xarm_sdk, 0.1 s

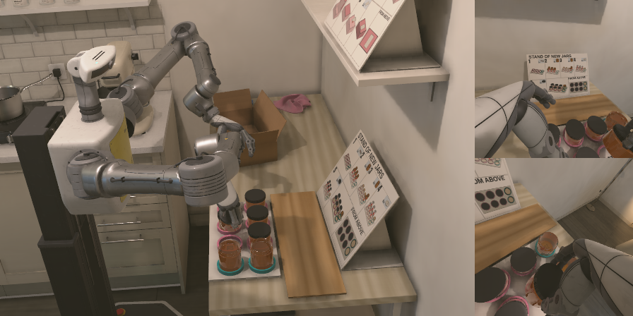R 458 -101 158, -3 39 -92, 38 -85 -37, 66, tips 12 12 134, 26 93 135, 7 94 135, -11 47 60. L 473 108 244, 7 -58 -81, -99 -12 0, 93, tips 10 4 134, 26 -105 136, 7 -106 135, -11 -43 71. Base. Camera 539 -1391 1101, -3 86 -50, 100 1 -5
right.set_servo_cartesian([457.8, -101.4, 158.3, -157.9, -7.0, 21.1])
right.set_gripper_position(538)
right.move_thumb(12.3, 12.0, 133.6)
right.move_index(26.4, 93.3, 135.2)
right.move_middle(7.3, 94.3, 135.1)
right.move_ring(-10.6, 46.6, 60.5)
left.set_servo_cartesian([473.4, 107.6, 243.5, 179.9, -35.8, -82.8])
left.set_gripper_position(764)
left.move_thumb(9.7, 3.6, 133.7)
left.move_index(25.6, -105.4, 135.8)
left.move_middle(7.0, -106.2, 135.5)
left.move_ring(-10.6, -43.2, 71.0)
base.move(0.0, 0.0, 0.0)

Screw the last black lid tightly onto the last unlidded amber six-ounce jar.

right.set_servo_cartesian([467.4, -111.0, 166.6, -154.7, -20.0, 40.9])
right.set_gripper_position(418)
right.move_thumb(13.3, 49.9, 124.7)
right.move_index(23.9, 73.8, 133.6)
right.move_middle(6.8, 74.6, 132.1)
right.move_ring(-10.6, 46.7, 60.5)
left.set_servo_cartesian([468.6, 38.0, 237.1, 179.9, -39.0, -82.8])
left.move_thumb(9.9, 3.2, 133.7)
left.move_middle(6.9, -106.9, 135.4)
left.move_ring(-10.6, -43.6, 70.9)
base.move(-0.1, 0.0, 0.0)
